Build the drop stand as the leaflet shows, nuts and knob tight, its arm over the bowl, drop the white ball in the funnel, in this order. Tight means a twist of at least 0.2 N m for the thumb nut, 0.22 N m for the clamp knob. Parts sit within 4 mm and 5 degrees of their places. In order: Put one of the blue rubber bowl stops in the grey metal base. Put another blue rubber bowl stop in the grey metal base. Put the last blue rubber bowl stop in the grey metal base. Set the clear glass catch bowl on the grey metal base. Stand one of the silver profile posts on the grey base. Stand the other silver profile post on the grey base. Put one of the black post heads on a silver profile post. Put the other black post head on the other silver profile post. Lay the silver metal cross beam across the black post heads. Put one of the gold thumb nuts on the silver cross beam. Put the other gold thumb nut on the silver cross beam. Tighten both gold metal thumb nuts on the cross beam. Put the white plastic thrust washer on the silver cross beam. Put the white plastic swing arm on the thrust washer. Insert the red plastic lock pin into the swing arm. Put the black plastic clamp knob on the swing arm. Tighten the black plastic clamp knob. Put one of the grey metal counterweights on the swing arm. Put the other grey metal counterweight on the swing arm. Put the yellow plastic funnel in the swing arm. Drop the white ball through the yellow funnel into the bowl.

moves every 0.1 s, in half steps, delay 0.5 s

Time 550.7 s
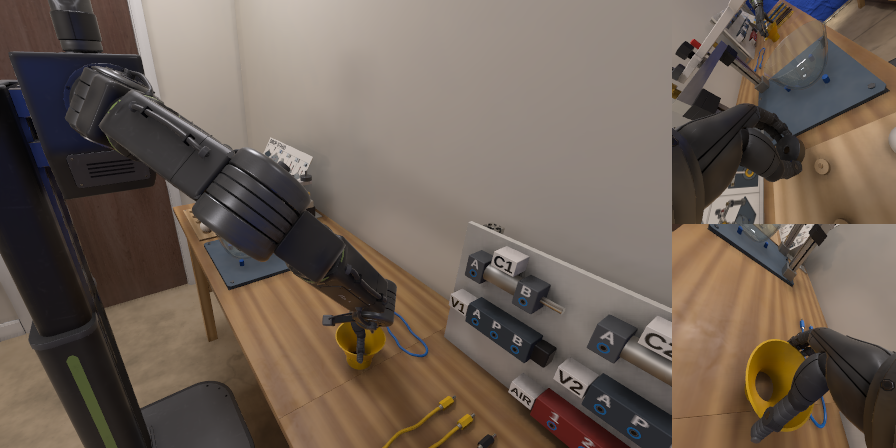C526 R512632385500600501496499600080t513477596i518596600m503596602r490594600l476591583e477533332 L410622544500600501427500568031t513484604i520440605m505440605r491464547l482465543e343533539

Rt499505502m500496502r500497501 L562378477e526474510
L580398470e552478515
L598418466e574486516
L615438460e597488517
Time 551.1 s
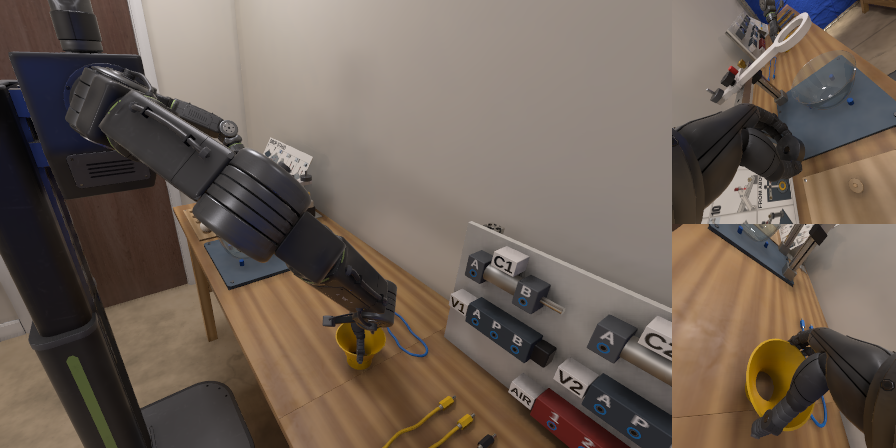C526 R512632385500600501496499600080t513480598i518596601m503595602r490594600l477587586e477533332 L419600541500600501427500568031t513484604i520440605m505440605r491464547l482465543e339526540

L627454454
R498494500 L633464451
R498484498t498504502i500493503 L635468452
R498476498 L633474453
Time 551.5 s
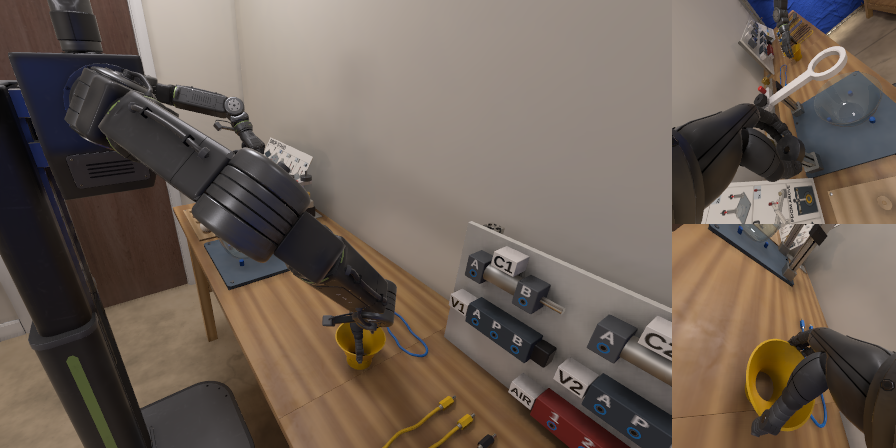C526 R512632385500600501496499600080t514481599i518595601m503594603r489594601l477584588e477534332 L430581538500600501427500568031t513484604i520440605m505440605r491464547l482465543e342521541

R497472497 L626482456
R496478499 L609498462
R496486499 L584516471
L555526481
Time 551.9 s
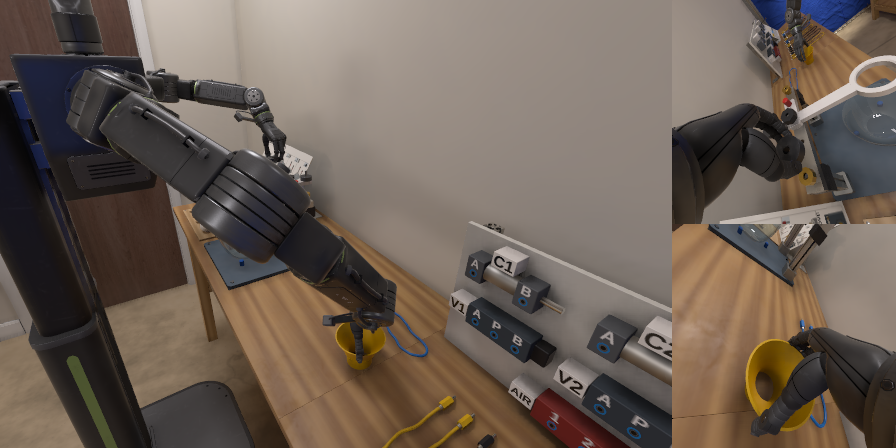C526 R512632385500600501496499600080t514481599i518595601m503594603r489593601l477584588e477534331 L447574532500600500427499568031t513484604i520440605m505440605r491464547l482465543e359520543

Rt497505501 L529528490e536510487
Re500506502 L511520496
L500510500
hold
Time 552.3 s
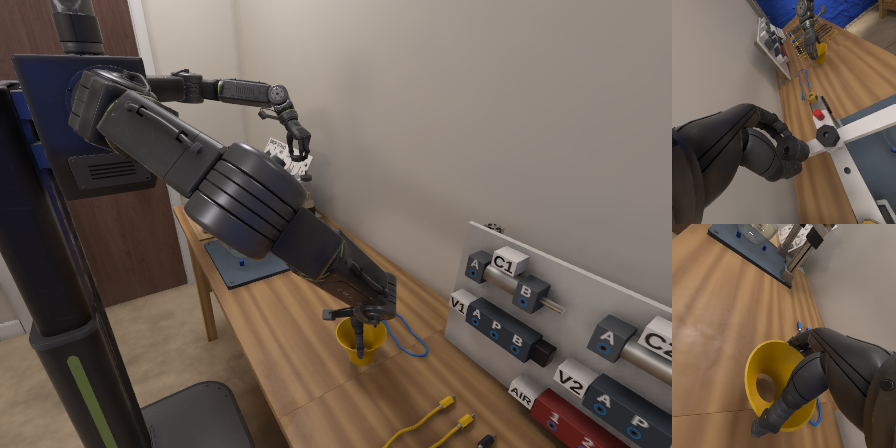C526 R512628385500600500497500600080t513480599i518595601m503594603r489593601l477584588e476531329 L469571525499600500427499568031t513484604i520440605m505440605r491464547l482465543e380520541

Rt499504501r501497501
hold
hold
hold
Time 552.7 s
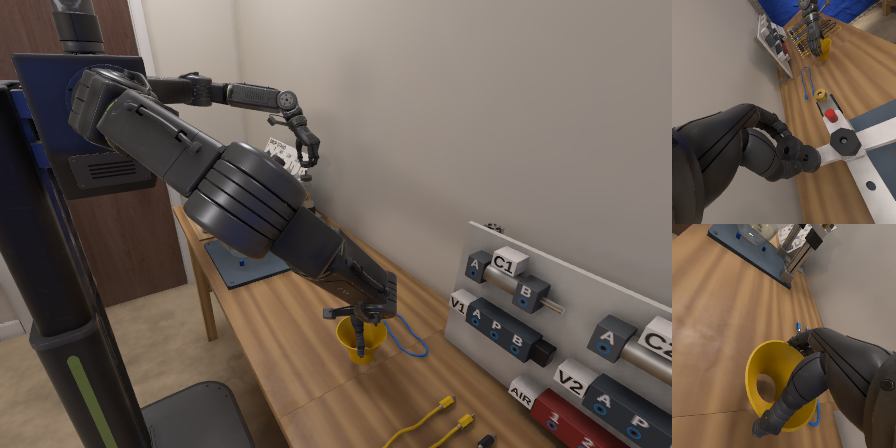C526 R512628385500600501496499600080t512481598i518595601m503594603r489593601l477584588e475531329 L476575522500600500427500568031t513484604i520440605m505440605r491464547l482465543e387521538

hold
L494498501
hold
hold
Rt499502500i499493502m501497500r500496501
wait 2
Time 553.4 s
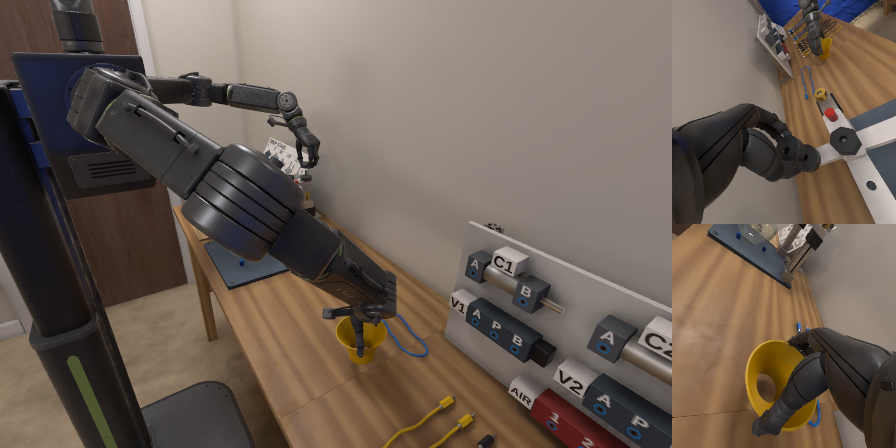C526 R512628385500600501496499600080t513481599i518595601m503594603r490593600l477585587e475531329 L476575522500600500427500568031t513484604i520440605m505440605r491464547l482465543e387521538

hold
L497502497
Rt497502501r501497501 L497506495502500500500
L495512495
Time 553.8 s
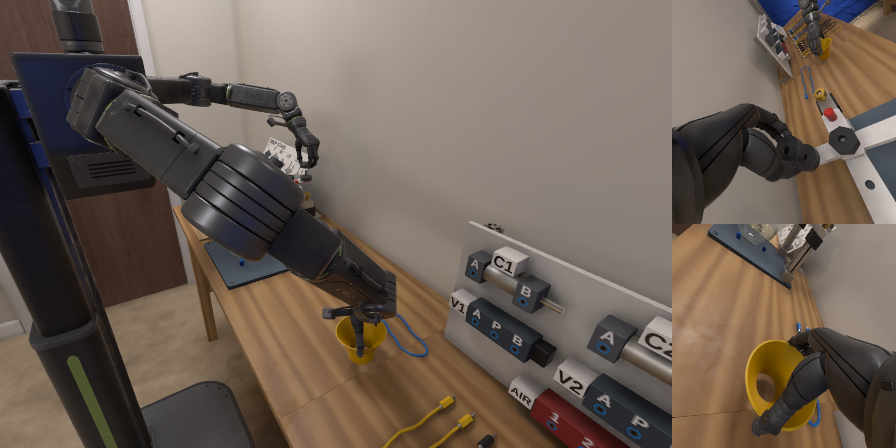C526 R512628385500600501496499600080t514481599i518595601m503594603r489593600l477585587e475531329 L476576522500600500427500568031t513484604i520440605m505440605r491464547l482465543e387521538

L497514497
L496516499502500500500
L498518500
L496524499
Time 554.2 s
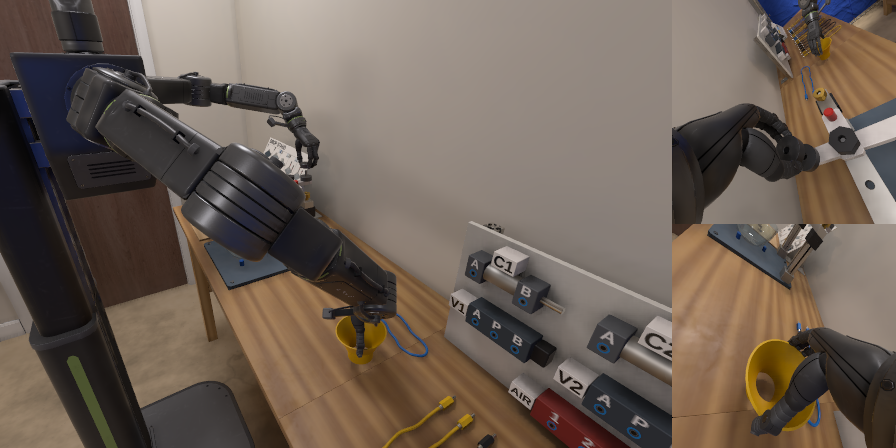C526 R512628385500600501496499600080t514481598i518595601m503594603r489593600l477585587e475531329 L476576522500600500427500568031t513484604i520440605m505440605r491464547l482465543e387521538

L496528499
L496524499t500477493m499512496
L496518499
hold
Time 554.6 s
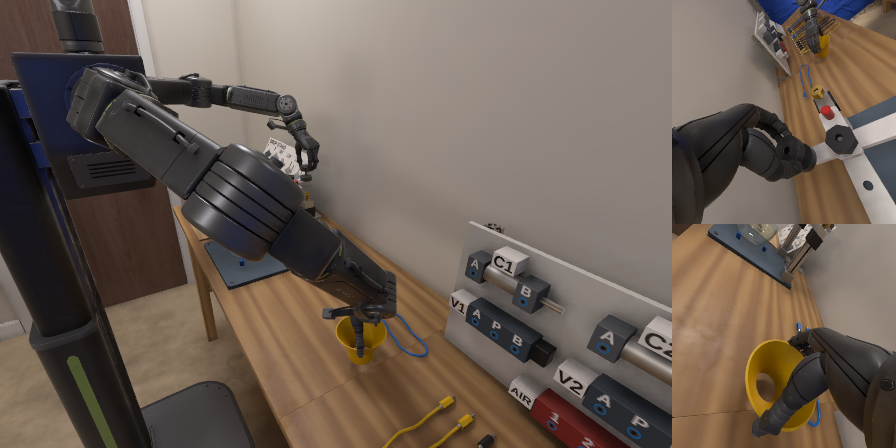C526 R512628385500600501496499600080t513481599i518595601m503594603r490593600l477585587e475531329 L476578522500600501427499568031t513484604i520440605m505440605r491464547l482465543e387522538

hold
hold
R488490518 L498502500t501484497i499507499m500509498
R477478538 Lt500495500i500502500m500503500
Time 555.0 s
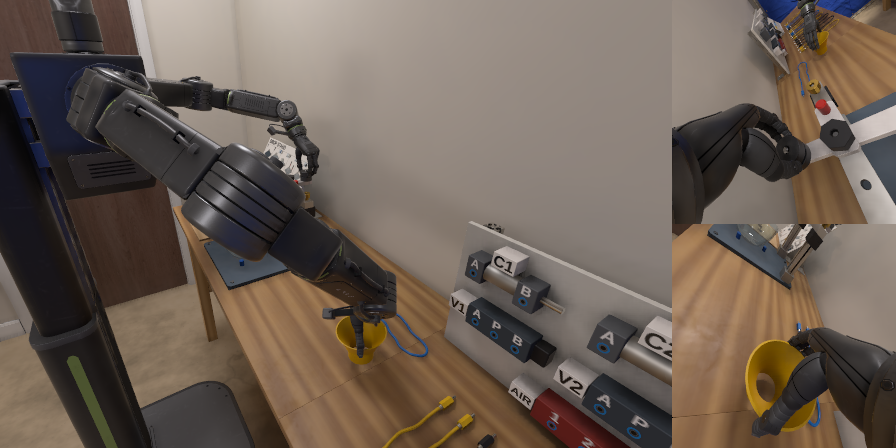C526 R512628385500600501496499600080t513481599i518595601m503594603r490593600l477585587e475531329 L476582522499600502427498568031t513483604i520440605m505440605r491464547l482465543e388524538

R460460569 L496496499t500501500i500499500m500499500
R445444590 L494484501t500501500i500498500m500498500
R436434607 L485462503t500501500i500498500m500498500
R430428614 L472440504500502498500t500502500i500497500m500498500
R427428617500500500500 L447430507500504500500t500505500i500494500m500494500r500500501l500500501e453462518
